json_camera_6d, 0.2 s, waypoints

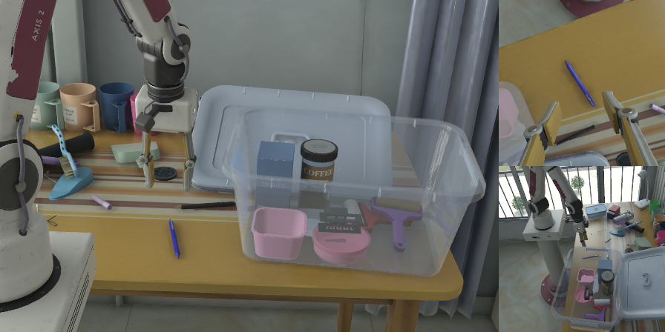R -151 23 1300, -4 84 55, -99 -10 8, 58. Camera 779, 4 -89 -46
{"arm": {"position": [-0.151, 0.023, 1.300], "rotation": [-0.117, 0.540, -0.833, -0.992, -0.096, 0.078], "gripper": 0.058}}

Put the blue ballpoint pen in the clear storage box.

{"arm": {"position": [-0.146, 0.077, 1.346], "rotation": [0.094, 0.565, -0.819, -0.994, 0.002, -0.112], "gripper": 0.058}}
